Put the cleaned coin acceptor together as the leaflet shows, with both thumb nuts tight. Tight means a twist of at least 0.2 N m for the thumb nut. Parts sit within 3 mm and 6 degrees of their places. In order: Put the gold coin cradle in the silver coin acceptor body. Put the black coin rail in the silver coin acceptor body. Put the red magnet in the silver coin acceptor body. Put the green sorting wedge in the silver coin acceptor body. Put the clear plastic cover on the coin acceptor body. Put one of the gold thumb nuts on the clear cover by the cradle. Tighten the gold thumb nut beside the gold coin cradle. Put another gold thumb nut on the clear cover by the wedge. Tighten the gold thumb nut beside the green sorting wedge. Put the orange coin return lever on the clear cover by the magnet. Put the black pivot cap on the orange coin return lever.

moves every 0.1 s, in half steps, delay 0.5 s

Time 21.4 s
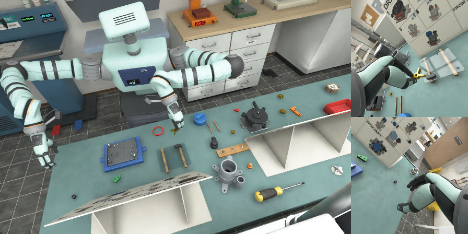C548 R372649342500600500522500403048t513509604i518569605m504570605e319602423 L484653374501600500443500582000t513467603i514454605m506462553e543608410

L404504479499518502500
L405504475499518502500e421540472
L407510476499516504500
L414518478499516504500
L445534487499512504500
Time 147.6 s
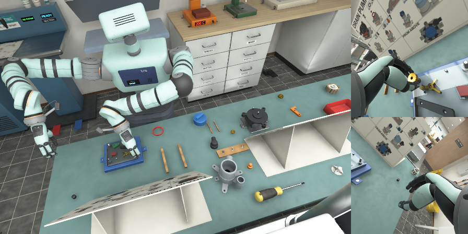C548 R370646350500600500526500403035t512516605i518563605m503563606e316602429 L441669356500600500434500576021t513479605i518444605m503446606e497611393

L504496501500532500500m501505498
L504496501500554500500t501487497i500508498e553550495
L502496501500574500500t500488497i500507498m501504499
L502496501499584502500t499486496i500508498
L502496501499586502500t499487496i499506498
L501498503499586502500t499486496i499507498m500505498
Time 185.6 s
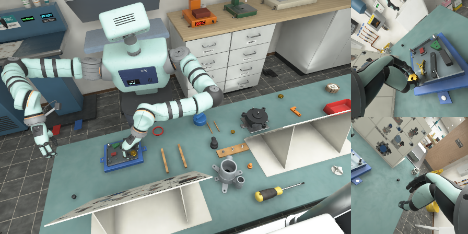C548 R370646350500600500526500403035t512516605i518563605m503563606e316601429 L441669357501600500582499557015t515476604i519448605m502449605e527633398

Lt501464481i500523488m502513493
L503496499498500499500i502523489
hold
L502496501500502500500t499464481
L502496501500510500500
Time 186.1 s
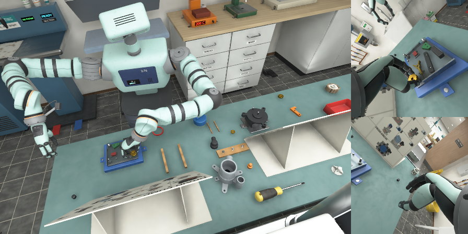C548 R370646350500600500526500403035t512516605i518563605m503563606e316601429 L441669357500600500594500534015t516476604i515448604m502449605e526636398

L502496501500518500500
L502496501500520500500
L502496501500520500500
L502496501500514500500
hold
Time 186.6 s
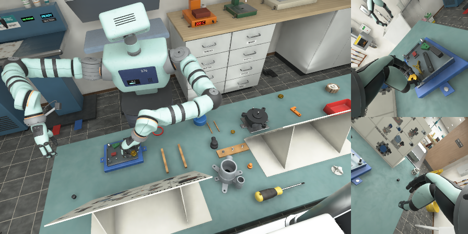C548 R370646350500600500526500403035t512516605i518563605m503563606e316601429 L441669357500600500595500532015t516476604i519449604m504448605e526636398

hold
L502496501500508500500
L502496501500518500500
L502496501500522500500
L502496501498522499500
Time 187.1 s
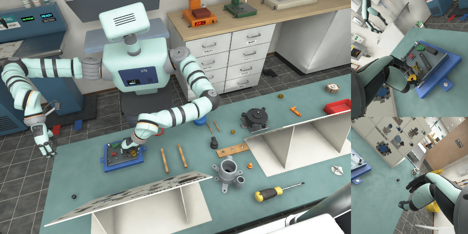C548 R370646350500600500526500403035t512516605i518563605m503563606e316601429 L441669357500600500599500517015t515476604i519449604m504448605e524637397

L502496501498514499500
hold
hold
L502496501500514500500
L502496501500528500500
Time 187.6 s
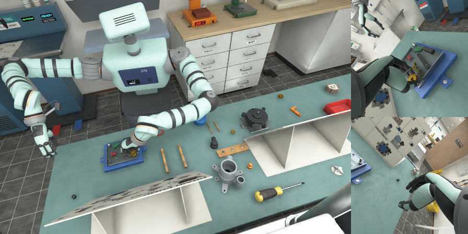C548 R370646350500600500526500403035t512516605i518563605m503563606e316601429 L441669357500600500600500504015t514476604i519449604m504448605e522638397

L502496501500540500500t500465482i498521490m500515493
L501496503500550500500
L499496502500554500500
L500496500500554500500
L500496500498550499500
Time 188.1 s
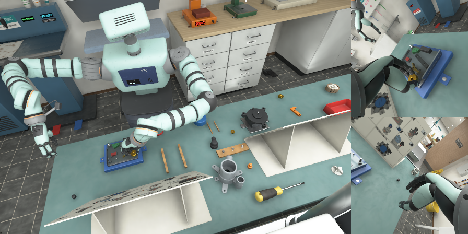C548 R370646350500600500526500403035t512516605i518563605m503563606e316601429 L441669357500600500600500492015t514476604i519449604m504448605e520638396

L500496500499542497500
L497496501499534497500
L497496501500524500500
L499496502500514500500t497464481i501522489
hold
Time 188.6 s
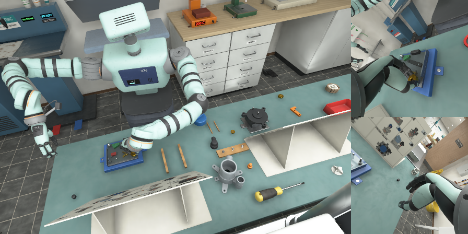C548 R370646350500600500526500403035t512516605i518563605m503563606e316601429 L441669357499600500585501448016t515476604i515448604m504448605e508637393

hold
Li498520491
Lt499473489i498515494m500511495
Lt499490497i499505498m500504498
Lt500501500i501500500m501500500
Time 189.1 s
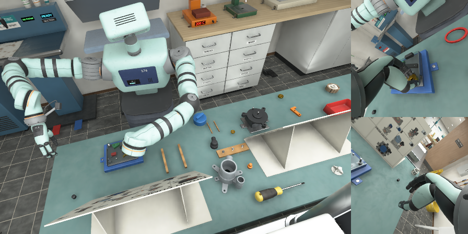C548 R370646350500600500526500403035t512516605i518563605m503563606e316601429 L441669357500600500571501429015t515476604i518449604m504448605e502635392

Lt500501500i500499500m500499500
Lt500501500i500498500m500498500
Lt499501500i500498500m500497500
Lt498504499i500494500m500493500
Lt497506500i499491501m500491500
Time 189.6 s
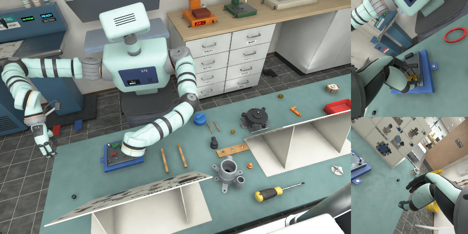C548 R370646350500600500526500403035t512516605i518563605m503563606e316601429 L441669357500600500571500429018t515478604i519448604m504448605e502635392

Lm499493500
Lt499502500
L501496503500496500500t499500500
L501498503500476500500
L503498503500452500500
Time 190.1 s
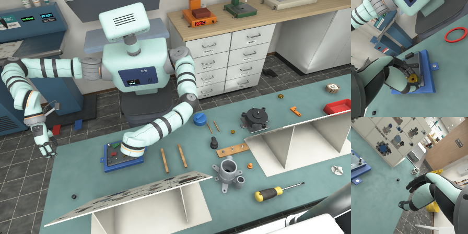C548 R370646350500600500526500403035t512516605i518563605m503563606e316601429 L441669357500600500571500429030t514483604i519442605m504440605e502635392

L503496503498428499500i499499500
L502496501500412500500
L502496501499406502500
L502496501499406502500
L502496501499406502500
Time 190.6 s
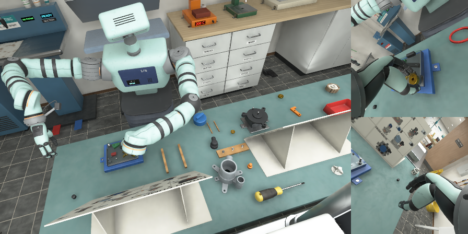C548 R370646350500600500526500403035t512516605i518563605m503563606e316601429 L441669357500600500583500444035t513485604i518438605m503437605e508637393

L499496502499406502500
L501496503499406502500
L504496501499406502500
L504496501500406500500
L502496501500406500500e459466485
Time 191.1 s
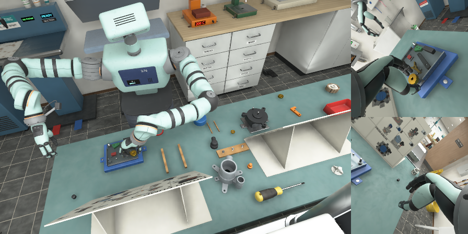C548 R370646350500600500526500403035t512516605i518563605m503563606e316601429 L441669356501600500596499527036t513485604i517437605m503437605e525636397

L502496501498406499500
L503498503498404499500
L503496503500404500500
L503494503501408498500
L501496503501422498500
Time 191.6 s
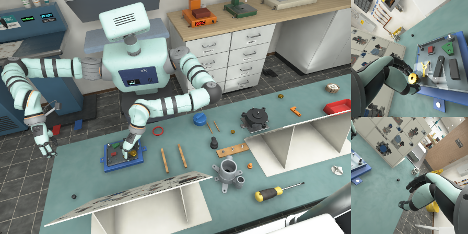C548 R370646350500600500526500403035t512516605i518563605m503563606e316601429 L441669356500600501539499592036t513485604i517437605m503437605e523625396

L501496503501440498500
L503496503501466498500
L503496503499488497500
hold
L501496503500500500500t500498500i500503500m500503500
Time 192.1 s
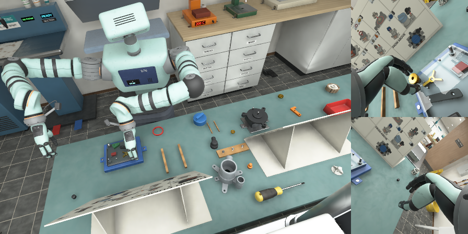C548 R370646350500600500526500403035t512516605i518563605m503563606e316601429 L441669356499600500451499587036t513485604i517437605m503437605e503611394

Lt500495500i500505500m500505500
Li500505500m500505500
Li500506500m500505500
Lt500497500i500506500m500505500
Lt500497500i500506500m500505500
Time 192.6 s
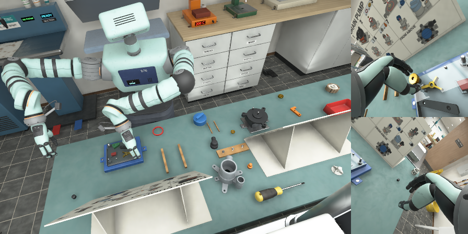C548 R370646350500600500526500403035t512516605i518563605m503563606e316601429 L441669356500600500443500582035t513485604i517437605m503437605e498608394

Lt500497500i500506500m500505500
Lt500501500i500500499m500505500
Li500500499m500505500
Lt501492499i500508498m500502499
Lt502477493i499518494m500507496
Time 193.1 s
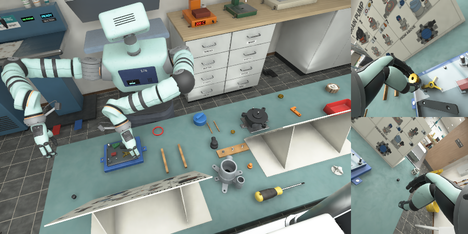C548 R370646350500600500526500403035t512516605i518563605m503563606e316601429 L441669356500600500443500582022t513480604i517445606m503446605e498608394

Lt503469488i499522491m501510494
Lm501509495
Li499522491m501509496
Lt505468486i498524489m500511495
Lt504472489i498522491m500509496
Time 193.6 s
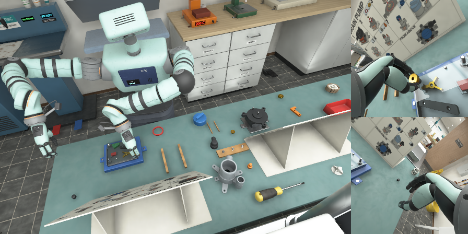C548 R370646350500600500526500403035t512516605i518563605m503563606e316601429 L441669356500600500443500582017t512478604i517448605m503450605e498608394

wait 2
Lt506468486i500525489m501510496
Lt506465483i501527487m501512495
Lt507462480i500529485m501513494
L499498502t506464482i498527486m500512494
Lt505471488i499523490m500509496
